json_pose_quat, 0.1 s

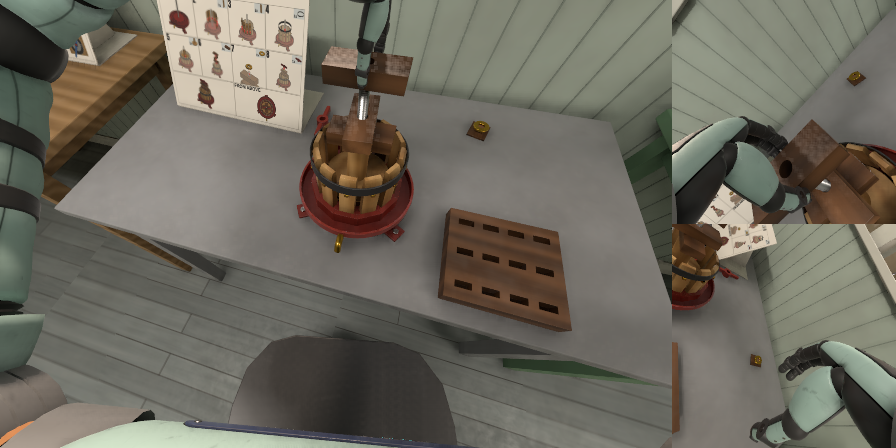R 435 -387 365, 8 -19 -98, 93 37 0, 61, tips 12 3 104, 20 76 106, 5 76 106. L 515 -10 315, 0 0 -100, -98 21 0, 39, tips 13 -13 104, 20 -65 105, 5 -64 105. Base. Camera 185 4 499, 46 5 -89, 7 -100 -2
{"right": {"position": [0.435, -0.387, 0.365], "rotation": [0.087, 0.557, 0.824, -0.058], "gripper": 0.061, "thumb": [0.012, 0.003, 0.104], "index": [0.020, 0.076, 0.106], "middle": [0.005, 0.076, 0.106]}, "left": {"position": [0.515, -0.010, 0.315], "rotation": [0.003, -0.630, 0.777, 0.000], "gripper": 0.039, "thumb": [0.013, -0.013, 0.104], "index": [0.020, -0.065, 0.105], "middle": [0.005, -0.064, 0.105]}, "base": [0.000, 0.000, 0.000]}

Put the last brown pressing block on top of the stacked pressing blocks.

{"right": {"middle": [0.005, 0.076, 0.105]}, "left": {"position": [0.515, -0.011, 0.312], "rotation": [0.005, -0.631, 0.776, 0.001], "gripper": 0.024, "thumb": [0.014, -0.029, 0.102], "index": [0.019, -0.056, 0.104], "middle": [0.006, -0.056, 0.103]}}
